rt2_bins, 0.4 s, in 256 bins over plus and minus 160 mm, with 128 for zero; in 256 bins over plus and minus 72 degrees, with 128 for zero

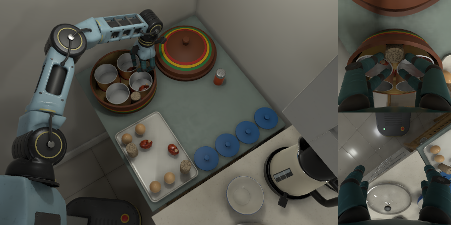R 348 17 1098, 0 0 -100, 0 100 0, 112, tips 19 -66 131, 19 66 131, -19 66 131, -19 -66 131. L 223 678 935, -21 -15 -97, 59 -80 0, 40, tips 18 27 131, 19 -28 131, -19 -16 129, -19 16 128. Base. Camera 382 92 1898, -3 38 -93, 100 8 0

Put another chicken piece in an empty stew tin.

0 128 128 128 128 128 128 0 128 128 128 128 128 128 128 128 128 128 128 128 143 100 154 128 126 116 157 128 128 128 128 130 128 128 122 130 128 134 130 128 128 128
